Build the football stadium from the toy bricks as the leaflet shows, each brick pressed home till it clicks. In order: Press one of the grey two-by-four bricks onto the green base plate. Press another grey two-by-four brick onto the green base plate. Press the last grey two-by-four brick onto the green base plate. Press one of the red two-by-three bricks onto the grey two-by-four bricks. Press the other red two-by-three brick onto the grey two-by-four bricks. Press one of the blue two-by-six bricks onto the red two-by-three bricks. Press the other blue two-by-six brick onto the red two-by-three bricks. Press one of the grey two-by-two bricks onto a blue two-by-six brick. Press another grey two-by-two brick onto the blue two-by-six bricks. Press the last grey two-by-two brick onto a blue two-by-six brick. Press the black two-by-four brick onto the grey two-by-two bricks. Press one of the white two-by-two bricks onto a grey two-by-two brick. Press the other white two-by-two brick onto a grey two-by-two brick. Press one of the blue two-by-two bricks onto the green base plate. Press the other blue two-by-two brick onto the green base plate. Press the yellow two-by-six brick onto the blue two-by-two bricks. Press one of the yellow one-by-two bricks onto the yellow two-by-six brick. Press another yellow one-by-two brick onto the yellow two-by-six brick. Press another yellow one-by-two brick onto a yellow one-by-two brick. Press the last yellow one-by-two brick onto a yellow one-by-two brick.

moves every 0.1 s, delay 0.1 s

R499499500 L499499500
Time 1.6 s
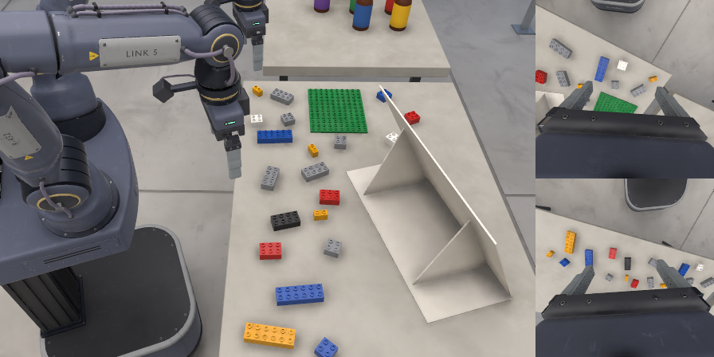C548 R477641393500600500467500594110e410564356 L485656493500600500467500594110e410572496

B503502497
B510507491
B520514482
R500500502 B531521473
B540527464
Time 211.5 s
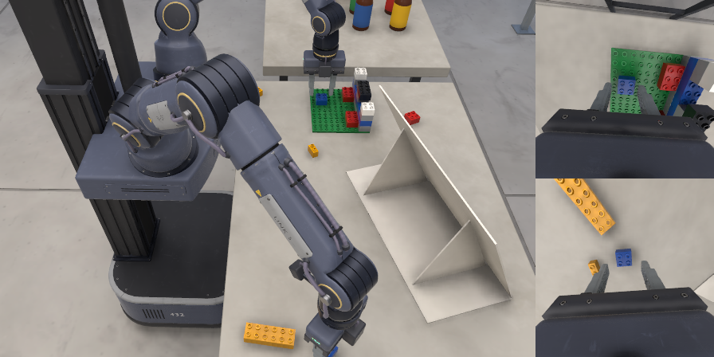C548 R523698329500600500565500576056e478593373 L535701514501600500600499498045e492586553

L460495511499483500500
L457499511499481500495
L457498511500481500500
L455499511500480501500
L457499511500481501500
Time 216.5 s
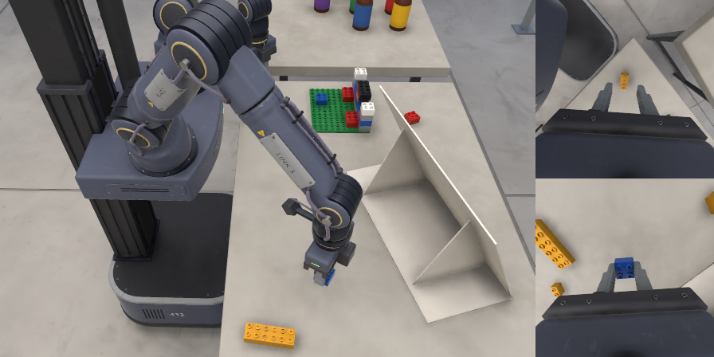C548 R524697362500600499552501585030e476581386 L488699526501600500576500565042e466569552

R500499546500495500500
R500499548501495500500
R501499548501495500500
R501499548500495500500
R501499546500495500500
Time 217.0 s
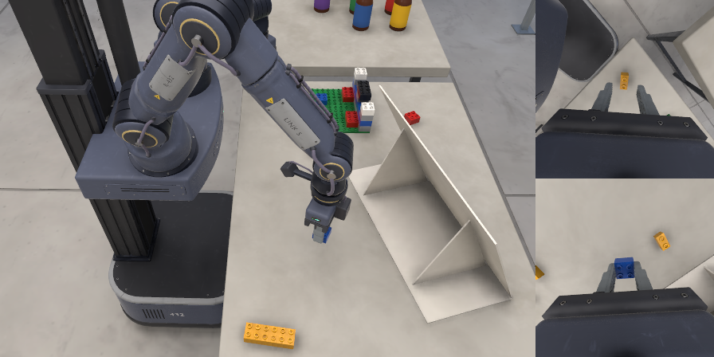C548 R525697390500600500543500590030e477576396 L488699526501600500576500565042e466569552

R500499548500495500500
R500499547500495500500
R500499547500495500500
R501499546501495500500
R501499546501495500500
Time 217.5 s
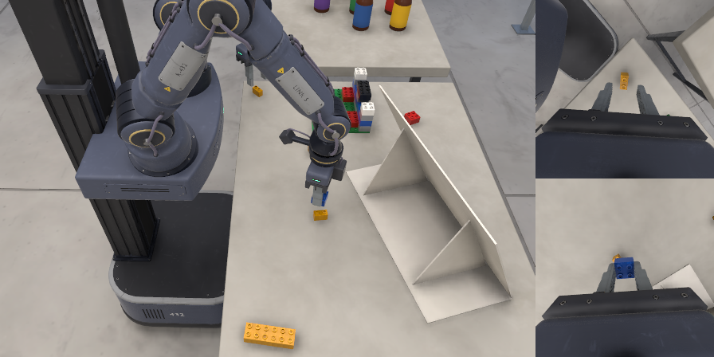C548 R525696412500600499536501593030e479574407 L488699526501600499576500565042e466569552

R500499546500495500500
R500500547500495500500
R501500547500495500500
R503499547501495500500
R503499546501495500500
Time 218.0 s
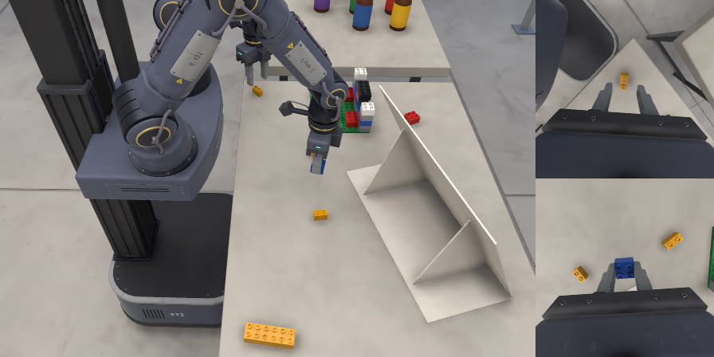C548 R526697439499600499526501597030e483575420 L488699526501600499576500565042e466569552

R503500546500496500500
R504501546500496500500
R505500545501495499500
R506500545501495499500e508510522
R507500546500495500500
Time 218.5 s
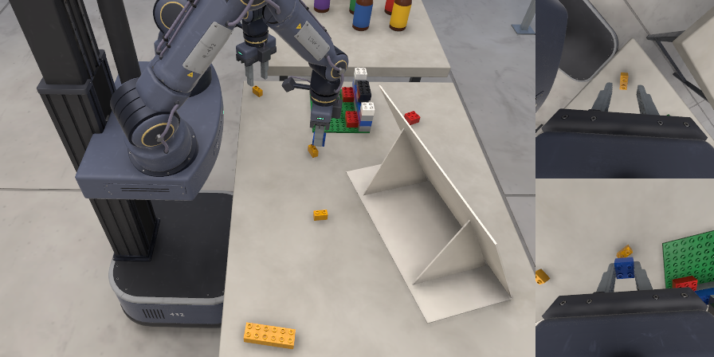C548 R529697463500600500518500598030e487578433 L488699526501600499576500565042e466569552

R507500545500495500500
R507500545501495500500
R507500545501495500500
R507501545500495500500
R506505539500495499500
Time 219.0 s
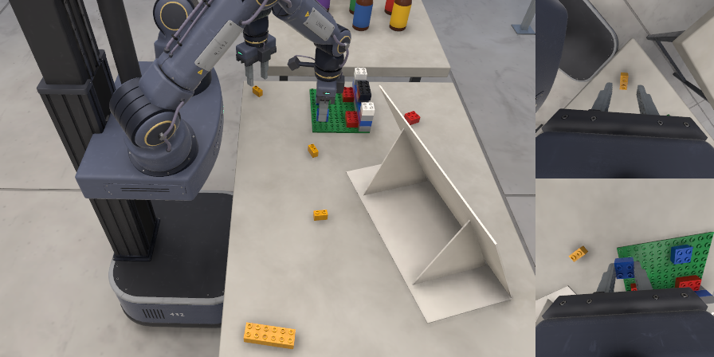C548 R533697487499600500509500600030e490585447 L488699526501600499576500565042e466569552

R505510530501495499500
R503514517501496500500
R501514506
R500509499500499500500
hold
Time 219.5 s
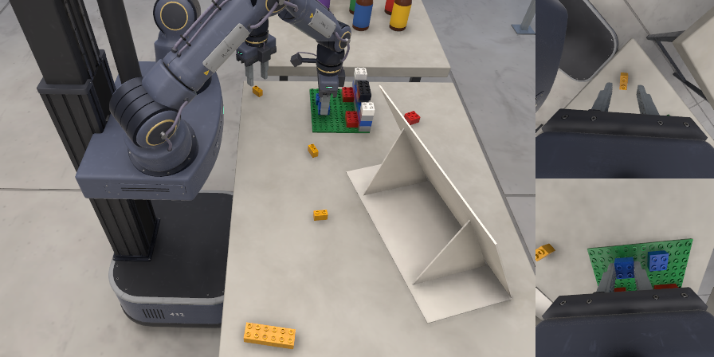C548 R535703498499600500503500600030e494593456 L488699526501600499576500565042e466569552

R499499499
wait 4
R500499498
hold
R499500498
hold
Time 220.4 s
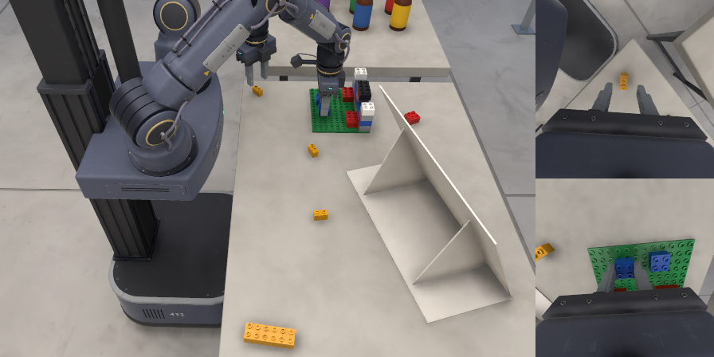C548 R535703498499600500502500600030e494593456 L488699526501600499576500565042e466569552

hold
hold
R498500499
R498501498
R498502498
R499502499
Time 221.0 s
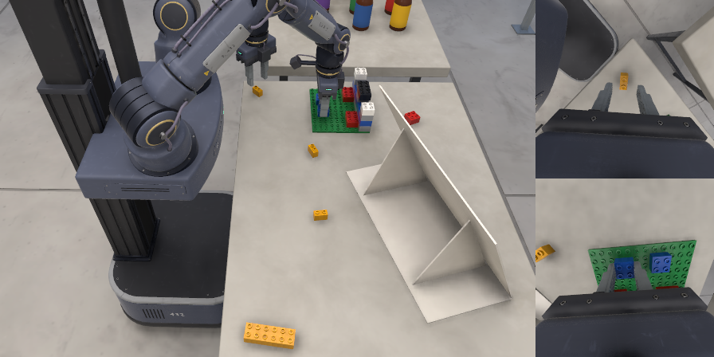C548 R535704497499600500502500600030e494593456 L488699526501600499576500565042e466569552

R499502499
R499502499
hold
R499501499
R499501500
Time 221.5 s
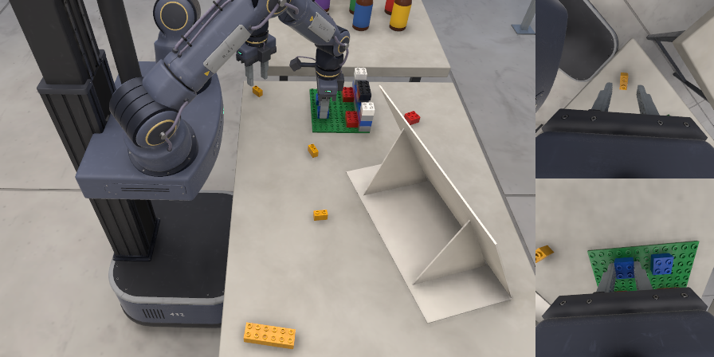C548 R535705497499600500502500600030e494594456 L488699526501600499576500565042e466569552

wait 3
R499501499
R499502499
R499503499
L500499499
R499504499
R499505499
R499506499
R499506499
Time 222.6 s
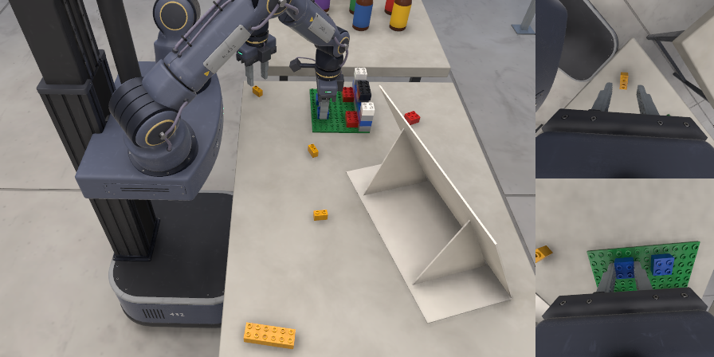C548 R535706497499600500502500600030e495594456 L488699526501600499576500565042e466569552

R499505499
R499506499
R499507499
R499508499
R499509499
R499510499
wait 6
R499508499
R499505499
R499503499
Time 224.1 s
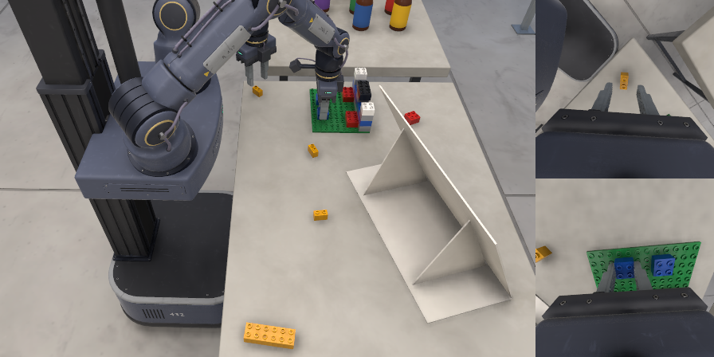C548 R535706497499600500502500600030e495595457 L488699526501600499576500565042e466569552

R499501499500500500515
R499500499
hold
hold
hold
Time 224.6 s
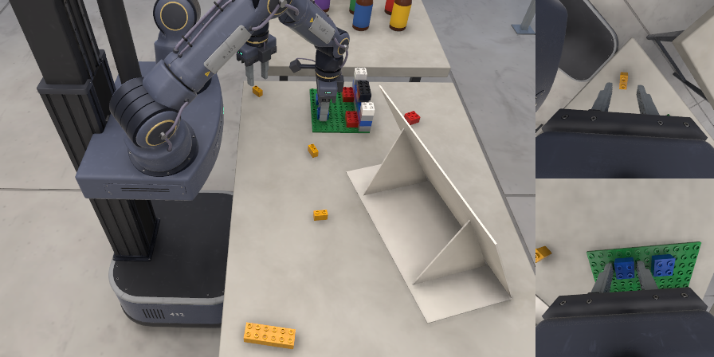C548 R535707497499600500502500600045e495595457 L488699526501600499576500565042e466569552

hold
R499489499
R499478497
R496473486
R493478472500500500504
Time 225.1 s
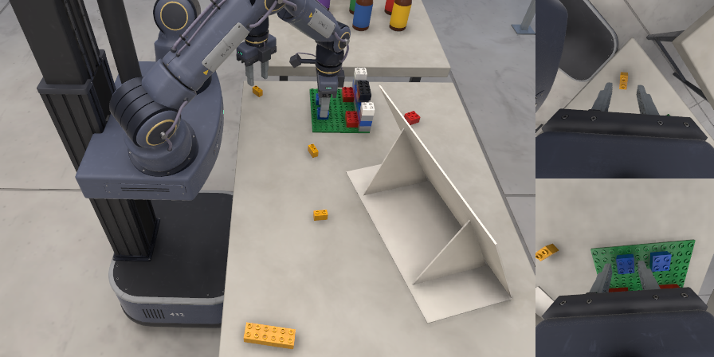C548 R535701497499600500502500600045e493592455 L488699526501600499576500565042e466569552

R491486461500501500500
R489494455
R488499453500501500500
R488500452500501500500
R488500453500501500500
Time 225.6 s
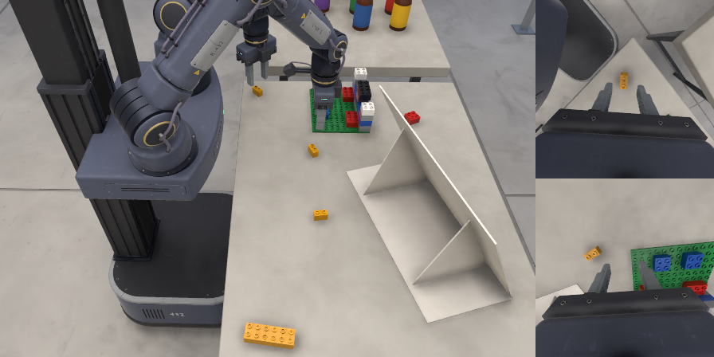C548 R530696475500600500503500600049e489582442 L488699526501600499576500565042e466569552

R488500453500501500500
R488499453500502500503
R488499452
R489499453
R490499454499501500500
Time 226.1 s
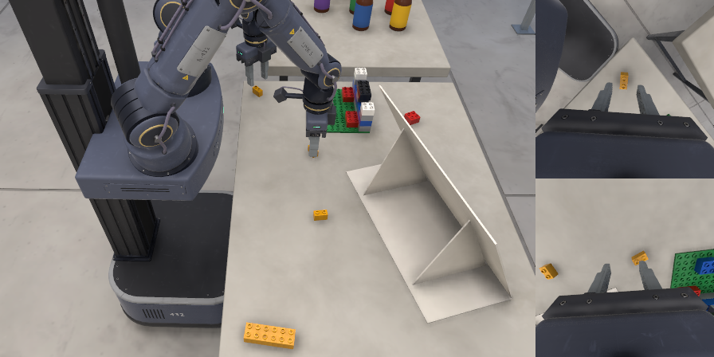C548 R524696453500600501506499600049e484576426 L488699526501600499576500565042e466569552

R489499454499501500497
R488499454500501500500
R488499453500501500500
R488499454500501500500
R488499454
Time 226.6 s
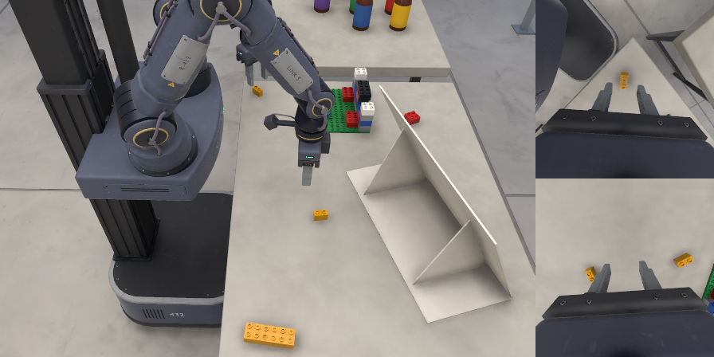C548 R518696427500600500507500600049e478572412 L488699526501600499576500565042e466569552

R488499454499502500500
R488499454
R488499455500501500503
R488499454500501500500
R489499453
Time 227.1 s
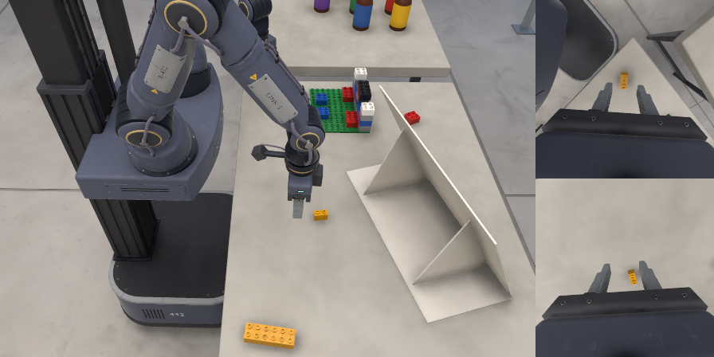C548 R512696403500600500509500600049e470571400 L488699526501600499576500565042e466569552

R490499455499501500500
R489499453
R488499454500501500500
R488500453500502500500
R489500454
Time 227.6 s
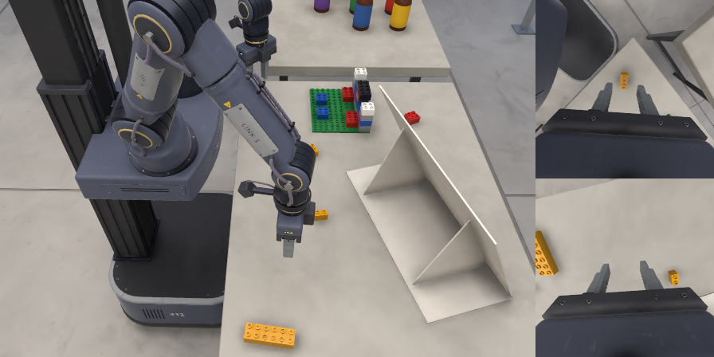C548 R506695378500600500511500599052e464572390 L488699526501600499576500565042e466569552

R489499453499501500505
R488499454
R488499454500501500503
R489499455
R488499455500502500500
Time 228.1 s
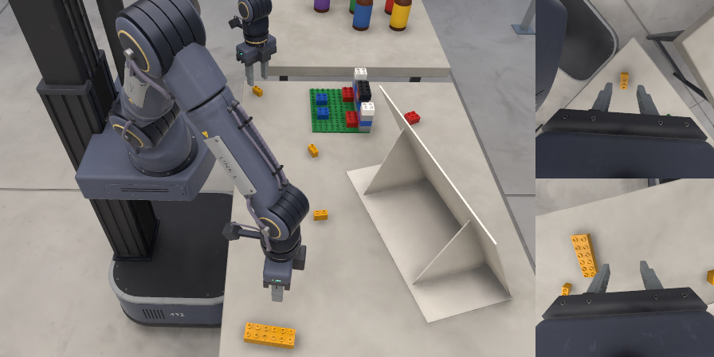C548 R500695354500600501513499599057e461575383 L488699526501600499576500565042e466569552

R490500460
R492501465
R494504476
R495507486
R497505495
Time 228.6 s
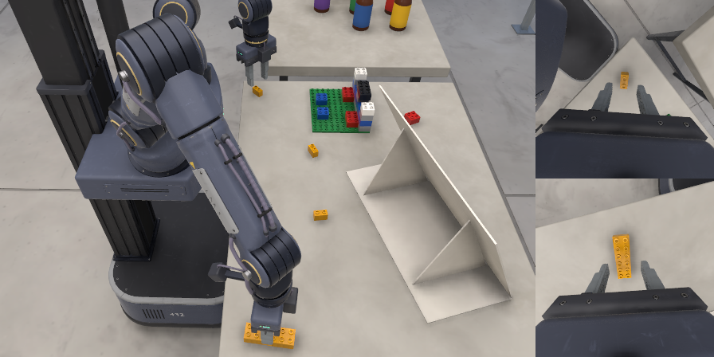C548 R496697336500600501515499599055e461580375 L488699526501600499576500565042e466569552

hold
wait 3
R500499501
R500499502
hold
hold
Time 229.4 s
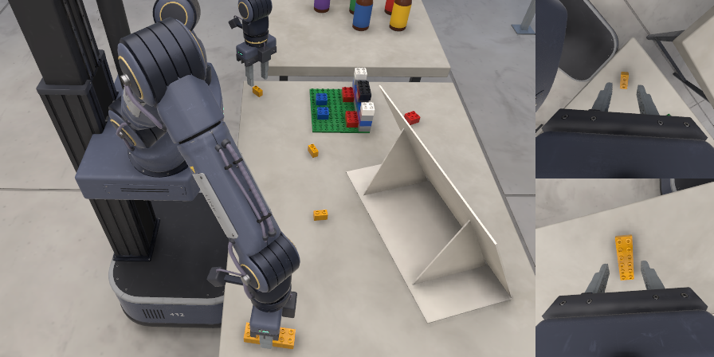C548 R496698335500600500515500599055e461581374 L488699526501600500576500565042e466569552

hold
R499503501
R499507501499501499500
R499511501
R499514501500500500495
R500516501500500500500
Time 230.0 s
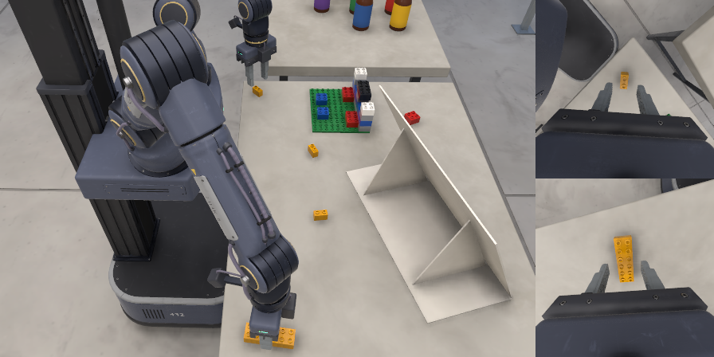C548 R496701336500600500516500599055e462582374 L488699526501600499576500565042e466569552

R500516500500500500492
R499512500
R499507500
hold
hold
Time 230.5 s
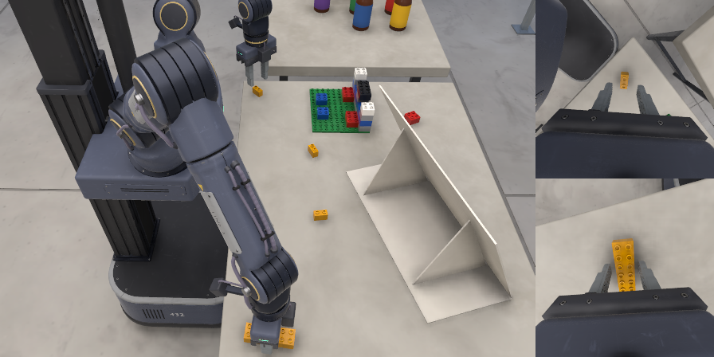C548 R496708336500600500515500599047e465586371 L488699526501600499576500565042e466569552

R499499501
R499499501500500500460
R499499501500500500460
R499499501500500500460
R499499501499500500460
R500499500499500500469
